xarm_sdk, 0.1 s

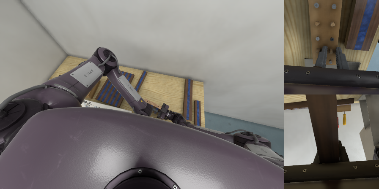R 354 8 111, 25 97 1, -97 25 0, 22. L 194 42 62, 0 0 -100, -100 -1 0, 20. Base. Camera 114 14 789, 42 11 -90, 25 -97 0
right.set_servo_cartesian([354.3, 7.8, 110.6, -7.2, 89.6, 68.4])
right.set_gripper_position(168)
left.set_servo_cartesian([194.1, 42.4, 62.4, 179.9, -0.1, -89.7])
left.set_gripper_position(152)
base.move(0.0, 0.0, 0.0)

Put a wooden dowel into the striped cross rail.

right.set_servo_cartesian([354.1, 8.1, 110.1, 19.0, 89.8, 94.7])
right.set_gripper_position(0)
left.set_servo_cartesian([194.3, 42.5, 62.5, 179.9, -0.1, -89.7])
left.set_gripper_position(17)
base.move(0.1, -0.1, 0.0)
